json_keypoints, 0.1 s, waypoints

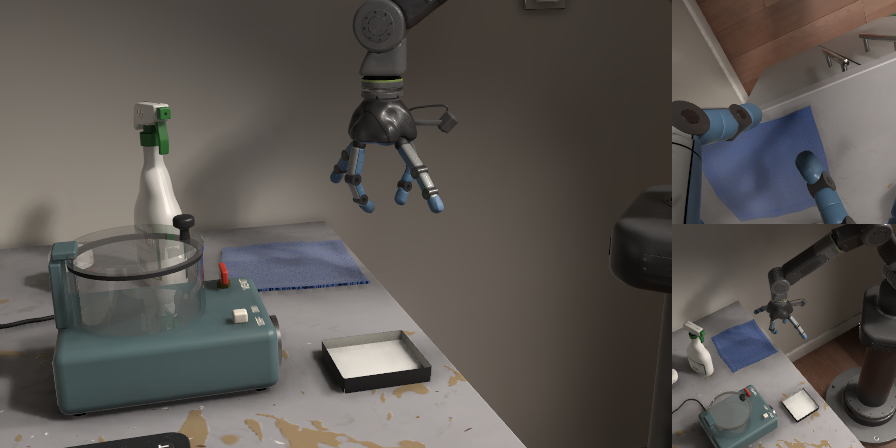R 461 203 844, -1 0 -100, 39 92 -1, 43, tips 0 -34 146, 114 0 129, 0 25 147, -114 0 129. Camera -48 1204 1145, 49 -83 -29, -86 -50 -1
{"arm": {"points": [461.3, 203.1, 964.4, 448.2, 173.8, 844.6, 472.9, 231.5, 844.2], "thumb": [0.0, -33.9, 146.4], "index": [114.2, 0.0, 129.0], "middle": [0.0, 24.9, 146.6], "ring": [-114.2, 0.0, 129.0]}}

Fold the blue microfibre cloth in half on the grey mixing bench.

{"arm": {"points": [514.0, 175.0, 956.7, 503.6, 151.3, 836.7, 524.8, 198.4, 836.7], "thumb": [0.0, -26.9, 146.0], "index": [114.3, 0.0, 128.9], "middle": [0.0, 20.9, 145.6], "ring": [-114.3, 0.0, 128.9]}}
